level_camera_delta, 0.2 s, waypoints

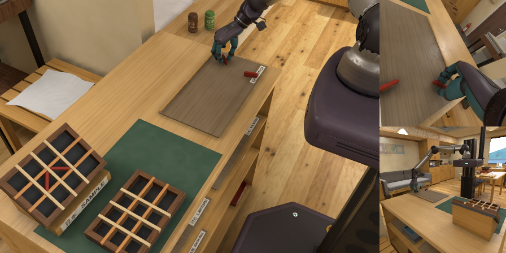R 134 785 1094, 0 100 0, -97 0 -26, 16, tips 15 31 125, 24 62 126, 6 63 126, -10 40 66, -22 39 59. Base. Camera 810, 0 73 69, 100 0 0

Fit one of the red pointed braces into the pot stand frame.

R500501500500500500496t500502500i500498500m500498500r500500500l500501500 B500500500
